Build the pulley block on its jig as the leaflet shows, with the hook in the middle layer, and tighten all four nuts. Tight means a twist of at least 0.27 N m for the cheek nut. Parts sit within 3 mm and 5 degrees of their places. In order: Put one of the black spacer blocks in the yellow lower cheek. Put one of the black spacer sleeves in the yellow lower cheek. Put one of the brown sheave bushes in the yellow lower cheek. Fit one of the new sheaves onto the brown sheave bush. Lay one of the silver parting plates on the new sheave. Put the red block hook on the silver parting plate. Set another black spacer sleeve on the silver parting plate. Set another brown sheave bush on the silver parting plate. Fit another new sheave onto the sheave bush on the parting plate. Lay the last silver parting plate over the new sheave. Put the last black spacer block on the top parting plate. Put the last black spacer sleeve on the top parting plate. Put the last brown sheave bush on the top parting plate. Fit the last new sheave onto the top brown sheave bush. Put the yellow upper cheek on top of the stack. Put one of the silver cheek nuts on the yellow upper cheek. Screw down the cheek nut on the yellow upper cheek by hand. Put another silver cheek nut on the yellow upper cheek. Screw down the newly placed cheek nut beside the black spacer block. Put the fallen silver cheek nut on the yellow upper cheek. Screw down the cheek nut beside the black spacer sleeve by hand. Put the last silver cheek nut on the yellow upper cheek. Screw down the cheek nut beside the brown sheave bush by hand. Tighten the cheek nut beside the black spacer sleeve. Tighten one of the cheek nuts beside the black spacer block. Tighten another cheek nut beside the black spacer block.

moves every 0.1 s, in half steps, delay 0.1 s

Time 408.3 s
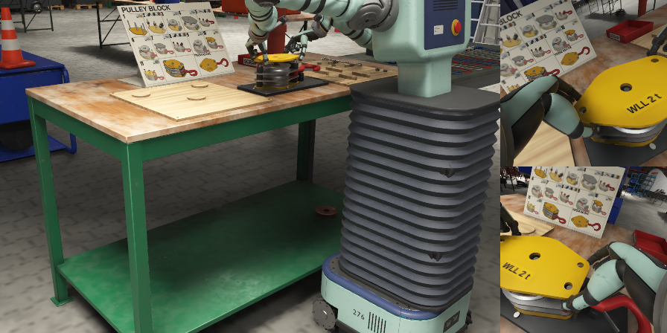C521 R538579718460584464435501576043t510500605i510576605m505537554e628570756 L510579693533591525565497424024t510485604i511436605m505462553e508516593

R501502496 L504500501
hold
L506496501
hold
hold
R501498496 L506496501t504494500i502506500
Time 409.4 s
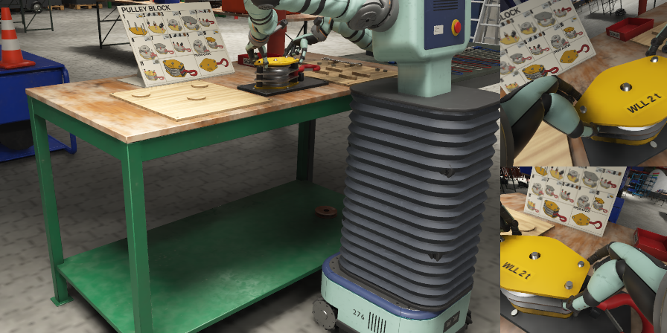C521 R538582719459584464435501576043t511501604i511576605m505537554e629572756 L510582693533591525565497424024t510486604i512435605m505462554e508517594

R504502499t504504501i502496501m500500501 L504502501
R504502501m500500502 L504502501
R504502499t504505501i502495501 L506500499t503496500i501504500m500500501
R504500499t503506501 L504500499t503497500i501503500
Lt503498500m500500502
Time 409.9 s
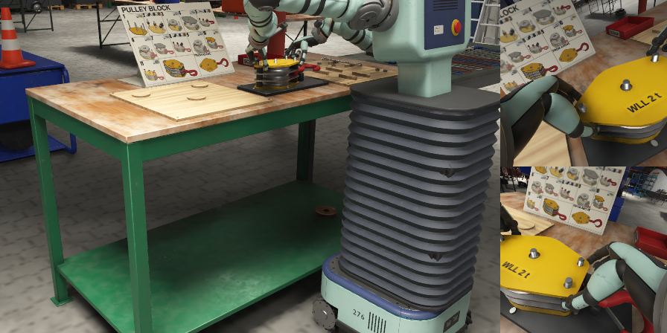C521 R538583719459584464435501576043t512501605i512577605m505537556e630573756 L510584693533591525565497424024t511486604i512435605m505463555e507518594

R502498499i501494500m500500499 L504498501t502499500i501502500m500500502
Rt502505500 Lm500500503
hold
Rt501504500i500496501 Lt501499500i500501500
R504498501t500501500i500499500 L502494499t500499500m500500499
R506498501t500499500i500501500 L501494496t500501500i500499500
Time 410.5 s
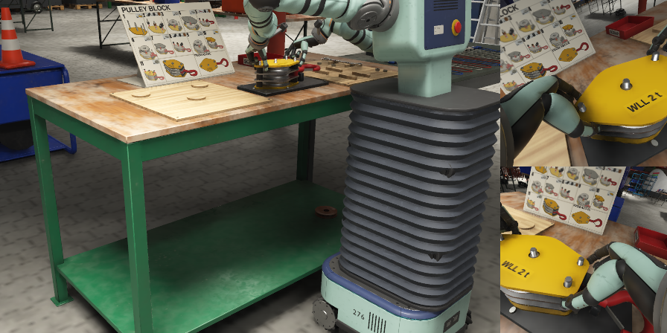C521 R539583719459584464435501576043t513501605i512576605m505537555e630573756 L510584693533591525565497424024t512486605i512435605m505463559e507519594

R507496504t500498501i500502500 L499496496i500499500
R509494506t500497500i500502500 L497494493500498500500t500503500i500498500
R511492507t500496500i500504500m500500501 L496490493t500503500i500497500
R511488507t500493499i501509500m500499504 L496486493t500508500i500492500m500500502
R509478506m500500505 L497478495t501512500i500488500m500500503
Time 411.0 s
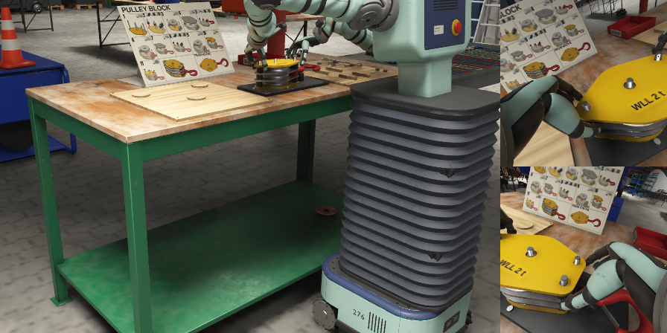C521 R540583720459584464435501576047t512498605i512579605m505537555e632573757 L508583692533591526566497425027t511488605i512433606m505463558e508517593

R507466504m500500505 L499470498t501513500i500488500m500500504
R510456509502498500500 L500470498t501509500
R514452518502496499500m500500502 L503474497m500500502
R522460546504490499500 L501474496
R529470577509482498500 L497472495500500502500
